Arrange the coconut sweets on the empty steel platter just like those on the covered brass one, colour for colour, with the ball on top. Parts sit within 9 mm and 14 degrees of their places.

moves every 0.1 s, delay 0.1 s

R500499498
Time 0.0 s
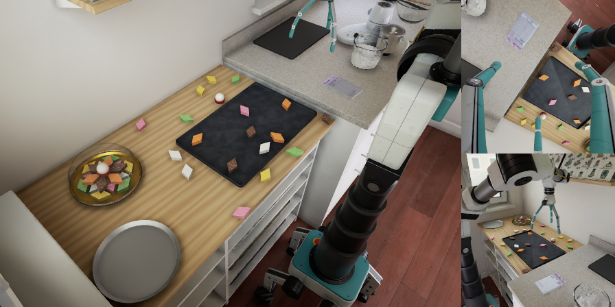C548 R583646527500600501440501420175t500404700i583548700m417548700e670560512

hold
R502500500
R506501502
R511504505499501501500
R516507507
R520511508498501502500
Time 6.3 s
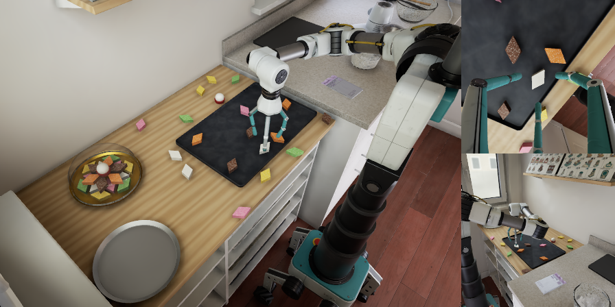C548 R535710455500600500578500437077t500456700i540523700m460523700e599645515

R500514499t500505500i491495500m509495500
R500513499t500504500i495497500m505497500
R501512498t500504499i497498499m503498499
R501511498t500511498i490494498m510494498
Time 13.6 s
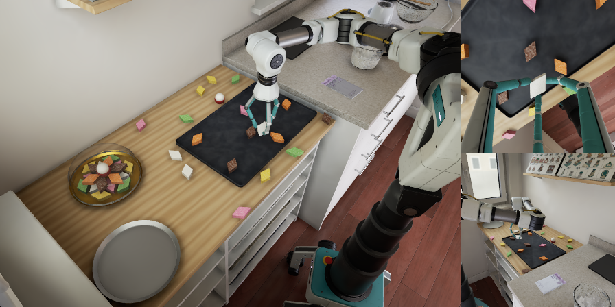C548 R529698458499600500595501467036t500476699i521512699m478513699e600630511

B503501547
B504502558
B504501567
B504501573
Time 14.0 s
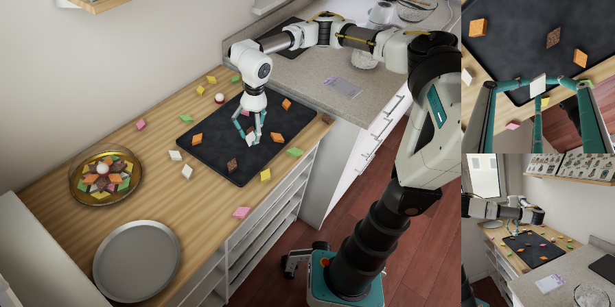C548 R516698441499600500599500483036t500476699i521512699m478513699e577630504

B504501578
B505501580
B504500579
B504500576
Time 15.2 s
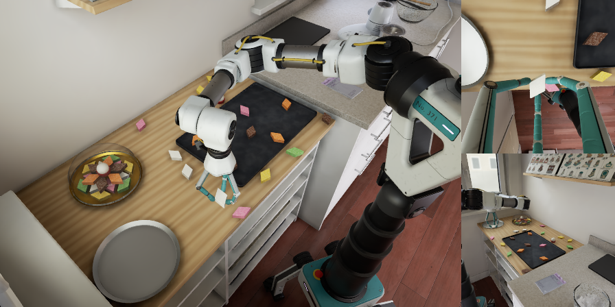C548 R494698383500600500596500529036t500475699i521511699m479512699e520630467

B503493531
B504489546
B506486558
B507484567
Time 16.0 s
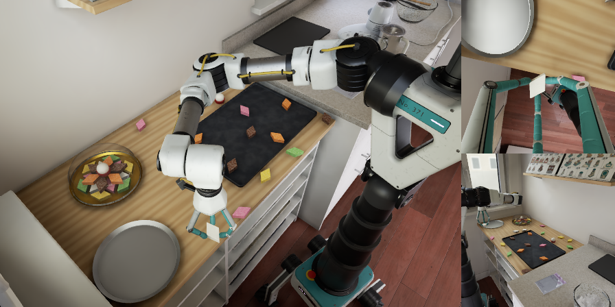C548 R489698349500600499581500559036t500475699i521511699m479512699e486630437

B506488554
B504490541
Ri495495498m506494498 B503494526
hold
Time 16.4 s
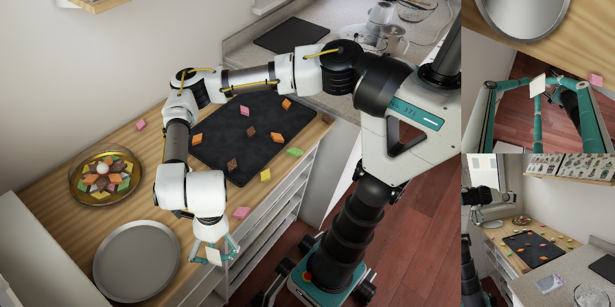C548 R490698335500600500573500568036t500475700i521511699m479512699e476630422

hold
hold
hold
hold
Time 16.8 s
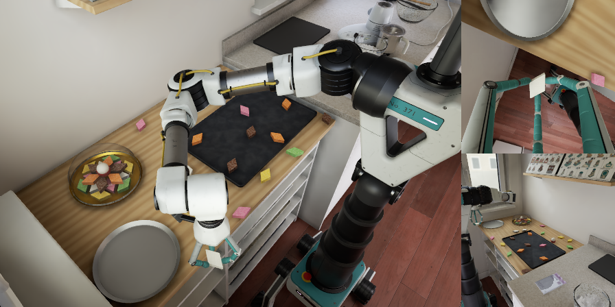C548 R490697335500600499573501569036t500475700i521511699m479512699e476630422

hold
hold
hold
R498499501
R494500502500501500500
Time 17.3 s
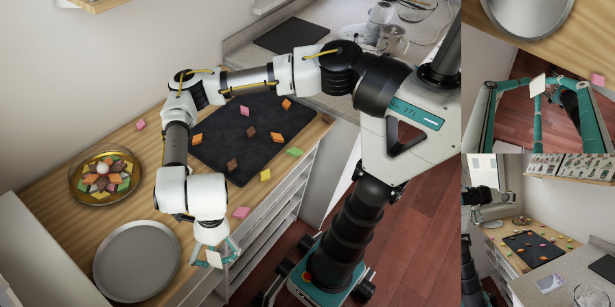C548 R490698335500600499573501569036t500475700i521511699m479512699e476630422

R486501505500502500500
R477502508500503500500
R467503512500504500500
R458504515500504500500
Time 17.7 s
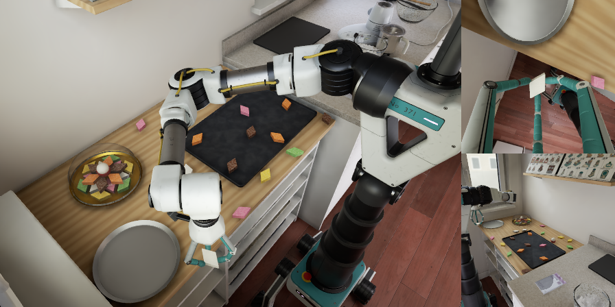C548 R485698336500600499574500567036t500475700i521511699m479512699e476630425

R449505517500505501500
R442505519500506501500
R439506519500506501500
R438506520500506501500
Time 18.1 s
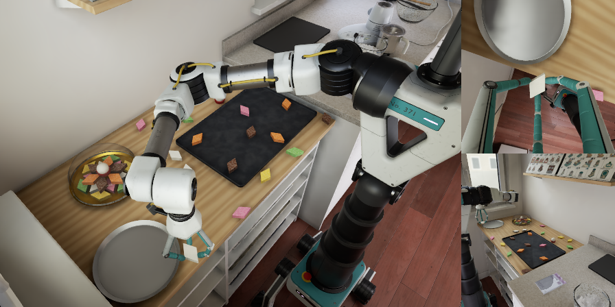C548 R469700341500600500578500563036t500475700i521511699m479512699e476628430

R438506520500506501500
R438506520500507501500
R439506521500507501500
R441507521500506501500t500508498i496496499m505494498
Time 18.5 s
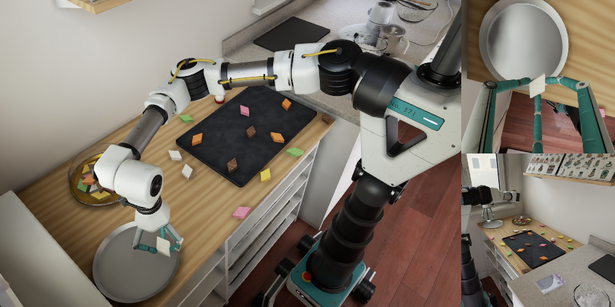C548 R450702348500600500582500558036t500475700i521511699m479512699e476628432

R448510519500505501500
R456513516499504501500
R468517512
R477519509500502501500
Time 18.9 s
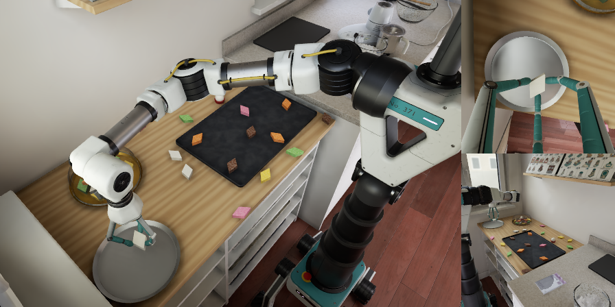C548 R433706353500600499585500553036t500475699i521511699m478512699e476628431

R485519506
R490517503
R494513502500500501500
R496509502
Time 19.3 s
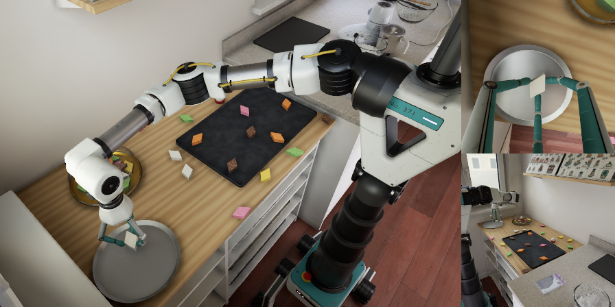C548 R428712355500600500585500552036t500475699i521511699m478512699e477630430

hold
R500502501
hold
hold
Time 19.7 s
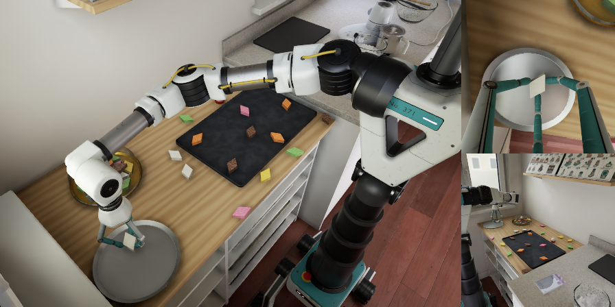C548 R427714356499600499585501552036t500475699i521511699m478512699e477631429

hold
R502501500
R502503500
R502507500
R502509499
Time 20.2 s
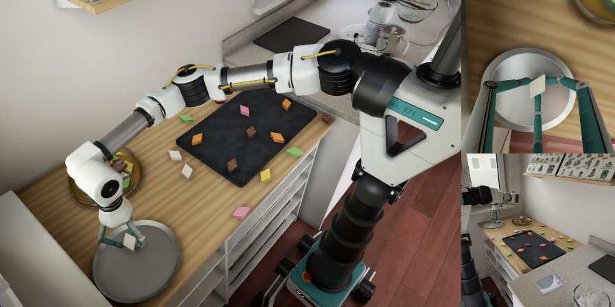C548 R427715356499600499585501552036t500475699i521511699m478512699e477631429

R502509499
R502508499
R501506500
R501504500
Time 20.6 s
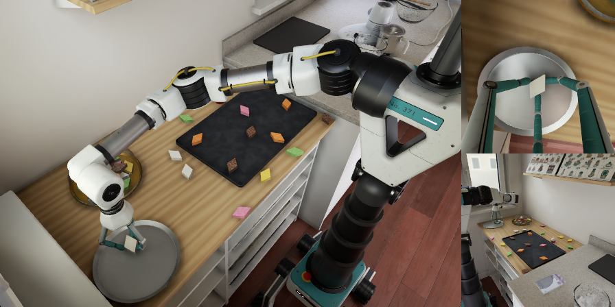C548 R427718355499600499585501552036t500475699i521511699m478512699e477633429

hold
R502500500
hold
hold
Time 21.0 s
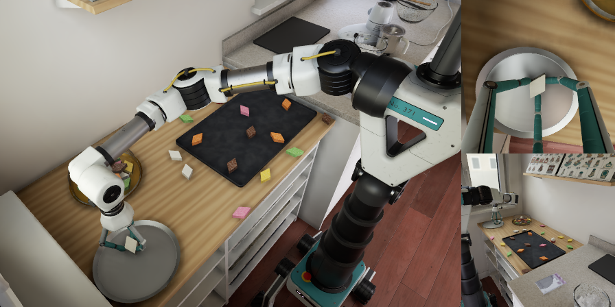C548 R427719355499600499585501552036t500475699i521511699m478512699e477633428

Rt500504499i498498499m503497499
Rt500501500i500500501m500500501
Rt500499500i501500500m499500500
Rt500498500i501501500m498501500
Rt500498500i502501500
Rt500498500i503501500m497501500
Rt500497500i503502500m498501500
hold
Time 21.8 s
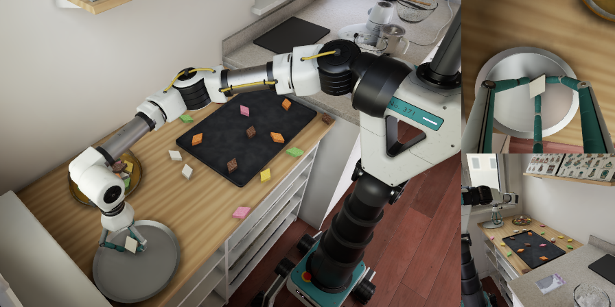C548 R427720355499600499585501552046t500470700i525513699m475514699e477633429

Ri501502500m499501500
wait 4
R501495500
R501491501t500497500i503502500m497502500
R501483503t500496500i504502500m496503500
R502475506500499500500
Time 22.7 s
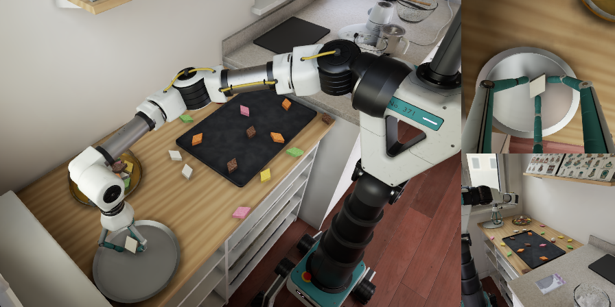C548 R427718356499600499585501552051t500468700i528516699m472516699e477632429

R505468516500498500500
R507465528500497500500
R511467543500495500500
R513471555500493500500
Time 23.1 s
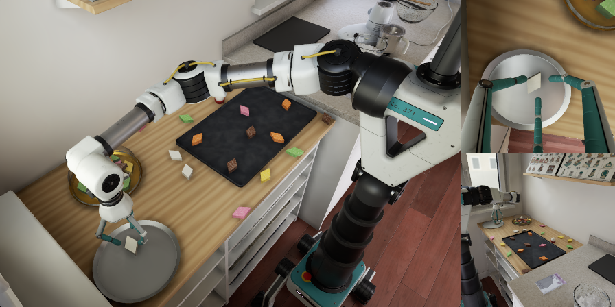C548 R428710361499600499584501554056t500466700i530517699m470517699e478628437

R514481564500492500500
R515489569500491499500
R515496572500490499500
R515498573500490499500
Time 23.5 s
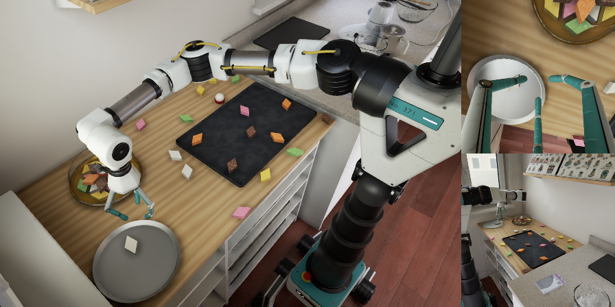C548 R431704380499600499579502561056t500466700i530517699m470517699e483622456

R515498573500490500500
R515497572501490500500
R515496572500490500500
R515497573500490499500
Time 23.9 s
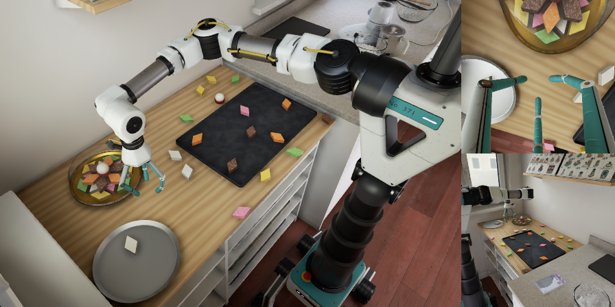C548 R436704402499600499572502569056t500466700i530517699m470517699e492613473

R516498574500490499500
R516498574500490500500e535468537
R517499573500490500500
R517499573500490500500
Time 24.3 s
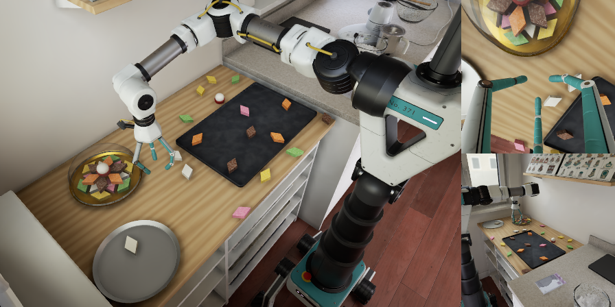C548 R440704425499600499564501577056t500466700i530517699m470517699e504602485

R518499573500491500500
R517498572500490500500
R517498571500490500500
R517498571500490500500
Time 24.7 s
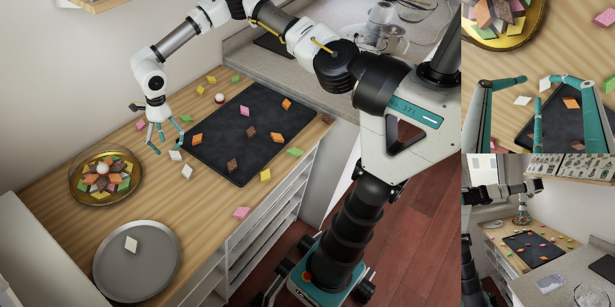C548 R445704447499600499556501583056t500466700i530517699m470517699e515593493

R517498572500490500500
R517498573500490500500e530489515
R516499573500491500500
R515501572500491500500
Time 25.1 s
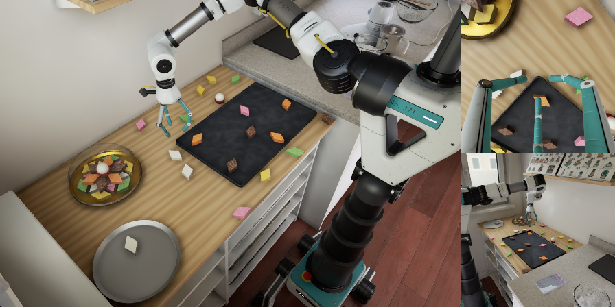C548 R450704469500600499547501588056t500466700i530517699m470517699e525588498

R514507570500492500500
R512515564
R510523552501497500500e505516506
R508528537
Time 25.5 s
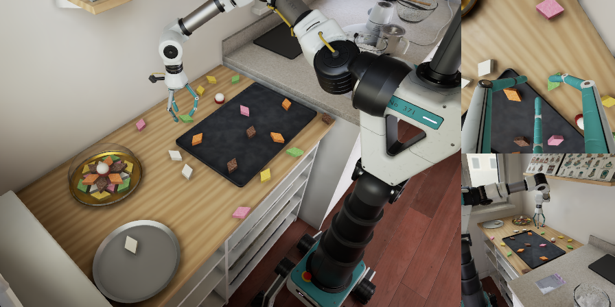C548 R454707490500600498540502592056t500466700i530517699m470517699e531588501

R505528521
R503526511
R502522504
R502517501
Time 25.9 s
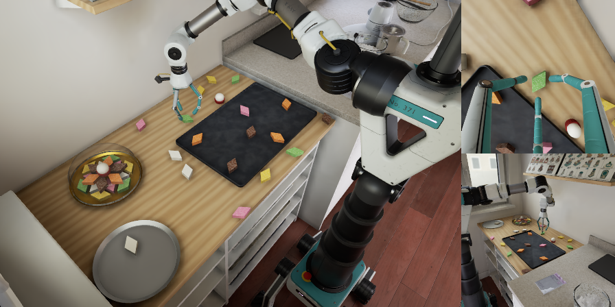C548 R455716498500600499539501592056t500466700i530517699m470517699e530592501

R502512499
R501508498
hold
hold
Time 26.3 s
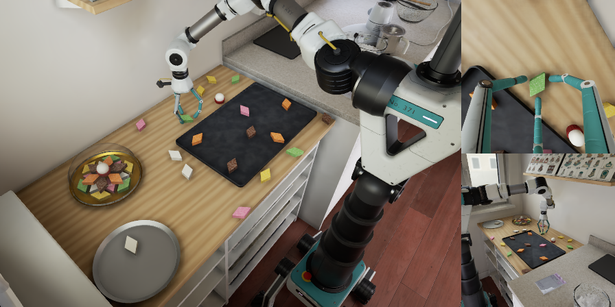C548 R455720498500600499539501592056t500466700i530517699m470517699e528594501

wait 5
R501498498
hold
hold
hold
Rt500503500i498499500m502499500
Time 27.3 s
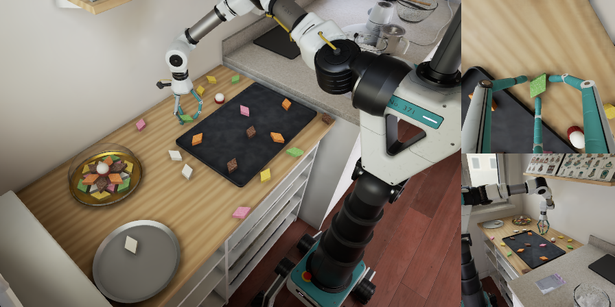C548 R455720498500600499539501592056t500466700i530517699m470517699e528594501

Rt500505500i496498500m504498500
Rt500505500
Rt500505500i496498500m504498500
Rt500505500i496498500m504498500
Rt500505500i496498500m504498500
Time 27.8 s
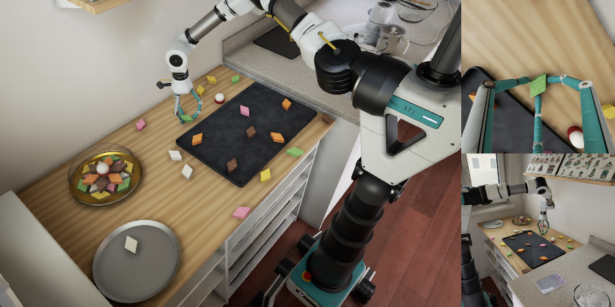C548 R455720498500600499539501592044t500473700i525514699m475515699e528594501

Rt500505500i496498500m503498500
Rt500501500i501500500m503498500
Rt500503499i498498499
Rt500507498i492495498m507495498
Rt500508498i490494498m508495498
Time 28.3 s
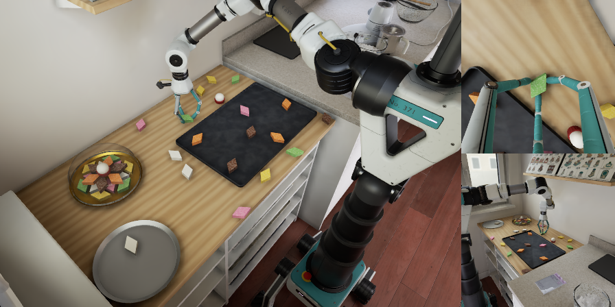C548 R455720498500600499539501592038t500476700i523513699m478513699e528594501

hold
Ri493495498
hold
Ri493494498
hold
R501496498
R501492498
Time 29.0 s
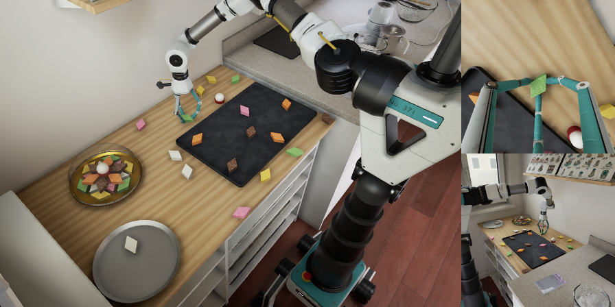C548 R455720498500600499539501592037t500476699i522513699m479513699e528594501

R501484497500499500500
R500476495500498500500
R498469487500494501500
R496465477500489501500
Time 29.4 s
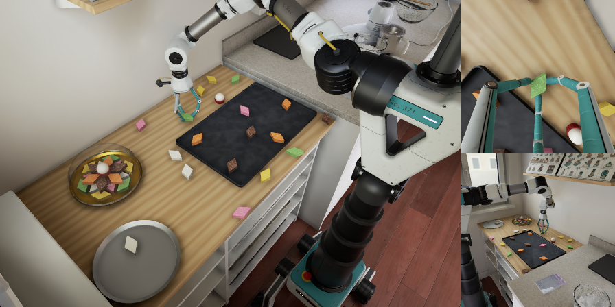C548 R455716497500600499538501592037t500476699i522513699m479513699e530591501

R493465465501483501500
R492469456501479501500e495497497
R491478450501476501500m506494498
R491486447501475501500
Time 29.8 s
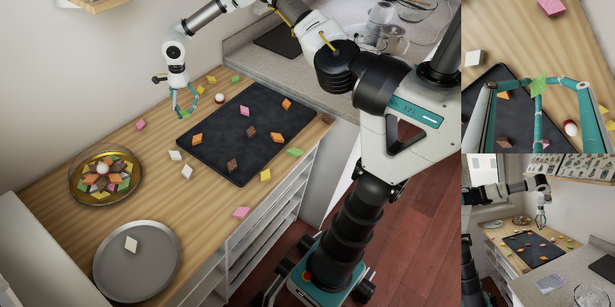C548 R453706487499600500522501598036t500476699i522513699m479513699e531588501

R490493446501475501500
R490497445501475501500
R491499445501475501500
R491500445501475501500
